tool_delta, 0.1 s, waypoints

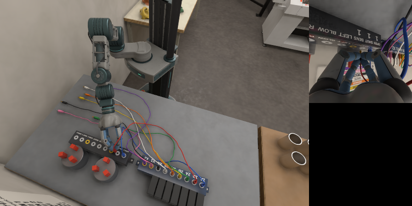R -178 716 234, 17 57 -80, 79 -57 -24, 7, tips 0 -12 157, 13 0 158, 0 14 158, -14 0 158. Base. Camera 806, 2 83 56, 100 -2 0

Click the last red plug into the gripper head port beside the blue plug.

R502505502500500500493t500500500i499500499m500470479r531500479 B499500500
